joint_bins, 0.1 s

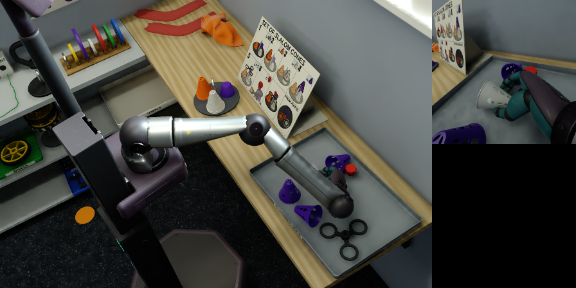R joints 35 98 -50 44 -72 -98 105, 519 -302 32, -10 74 -67, 99 14 0, 43, tips 15 15 125, 23 75 125, 7 70 126, -10 41 62, -21 40 56. Torso joints 782. Base. Camera -191 -992 1434, 29 58 -76, 79 -60 -16

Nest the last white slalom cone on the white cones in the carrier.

128 128 128 128 128 128 128 74 128 128 128 128 128 128 128 128 128 128 128 128 128 128 128 128 128 128 128
